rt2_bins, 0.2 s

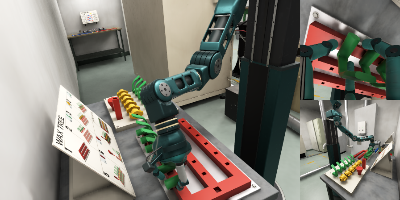R 535 305 919, -1 -5 -100, 0 -100 5, 52, tips 0 -34 153, 30 17 153, -30 17 153. Base. Camera 688 685 1369, -26 -86 -44, -93 34 -13

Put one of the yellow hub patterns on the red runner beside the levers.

0 128 128 149 130 126 131 149 128 126 128 129 129 128 127 129 128 128 128 128
